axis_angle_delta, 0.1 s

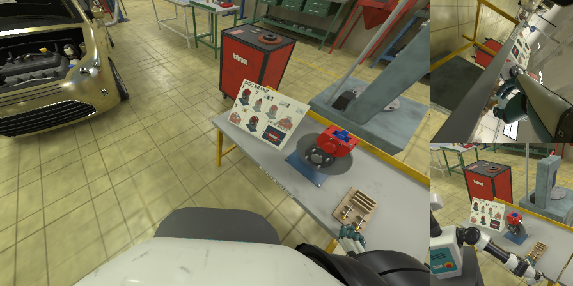R 145 -603 775, 64 -74 -20, 76 66 0, 25, tips 15 27 125, 24 67 125, 6 67 125, -10 40 66, -22 39 60. Base. Camera 64 -2 1508, 59 3 -81, 5 -100 0

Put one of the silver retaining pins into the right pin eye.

position: 0.8 -0.9 -0.3; rotation: 0.60 0.75 -0.28 0.1; gripper: 2.5; thumb: 0.0 0.0 0.0; index: 0.0 0.1 0.0; middle: 0.0 0.1 0.0; little: 0.0 0.0 0.0
base: 0.0 0.0 0.0
